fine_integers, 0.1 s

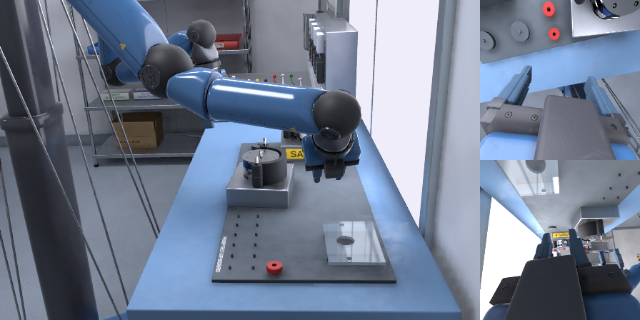R 601 -299 170, 1 69 -73, -99 -8 -9, 31. L 347 94 168, 14 -6 -99, -40 -92 0, 94. Base. Camera 509 -1213 560, -8 93 -37, 100 6 -5
60116,-29868,17008,-18579,16636,6481,3087,34715,9445,16846,30385,-6339,2308,9400,0,0,0

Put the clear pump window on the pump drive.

60780,-30804,16747,-17481,17707,7233,3087,34681,9467,16869,30386,-6340,2304,9400,3,9,1
